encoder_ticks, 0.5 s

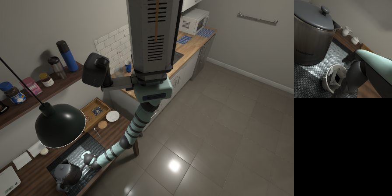R joints -21 25 55 58 -51 15, 539 41 124, -3 4 -100, 65 -76 -5, 96, tips 15 -12 123, 25 101 126, 5 106 125, -16 106 122, -39 101 104. Torso joints 533. Base. Camera 112 503 1397, -12 -63 -77, -98 19 -1
1804,2333,2673,2713,1463,2221,96,15,-12,123,25,101,126,5,106,125,-16,106,122,-39,101,104,533,0,0,2048

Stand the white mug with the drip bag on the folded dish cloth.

1814,2348,2561,2614,1522,2340,96,15,-12,123,26,105,124,5,106,125,-16,106,122,-40,102,103,533,0,0,2048
